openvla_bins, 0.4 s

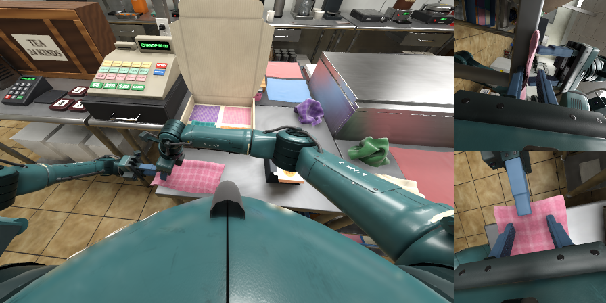R -222 66 557, -38 54 75, 10 -78 61, 56. L -255 73 567, 99 8 -6, 0 -62 -79, 23. Base. Head 0 52. Camera 496, 0 -62 -79

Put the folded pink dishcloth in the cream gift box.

128 128 128 128 128 128 130 128 128 129 128 128 128 0 128 128 128 128 128
